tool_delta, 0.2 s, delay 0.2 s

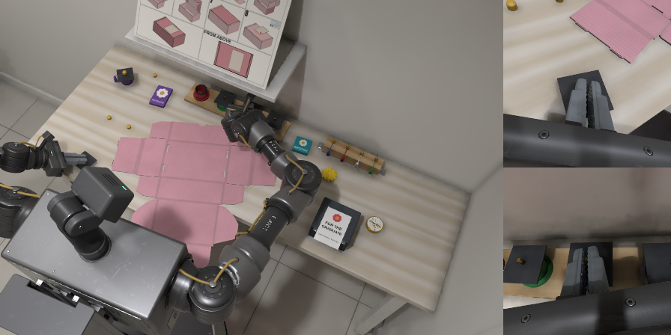R 26 1285 957, 21 57 79, 97 0 -25, 5. L -520 1332 769, 71 62 34, 43 0 -90, 5. Camera 2138, 2 87 49, 100 -3 0

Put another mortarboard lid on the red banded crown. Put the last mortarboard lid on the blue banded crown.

R496500502500500500498 L500500500500500500498
